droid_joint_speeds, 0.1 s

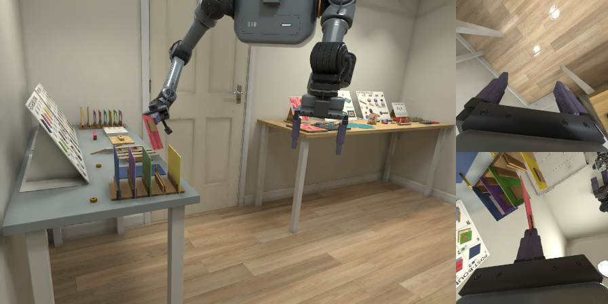R joints -42 43 -7 98 11 35 53, 348 -354 194, 90 42 -8, -37 86 34, 1. L joints 26 -4 8 80 -27 -107 20, 565 234 227, 0 0 -100, 0 100 0, 94. Torso joints 697. Base. Camera 1318 238 397, -92 -28 -27, -31 95 6

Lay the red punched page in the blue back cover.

[-0.20, -0.45, 0.16, 0.08, 0.20, 0.10, 0.31, 1.00, 0.00, 0.00, 0.00, 0.00, 0.00, 0.00, 0.00, 0.00, 0.000, 0.000, 0.000, 0.00]
